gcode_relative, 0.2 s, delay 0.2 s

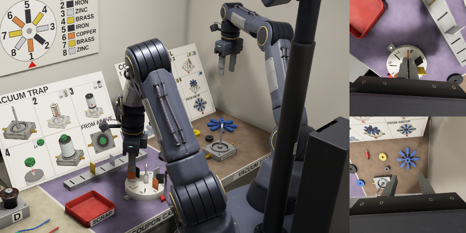R 546 -471 241, 0 0 -100, 0 -100 0, 50. L 447 75 80, 0 0 -100, 70 -72 0, 2. Base. Camera -566 938 930, 62 -64 -45, -70 -71 5

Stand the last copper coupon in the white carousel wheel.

T2 G91 G1 X-0.5 Y-0.1 Z-0.3 A-0.4 B0.1 C0.1 S0.0
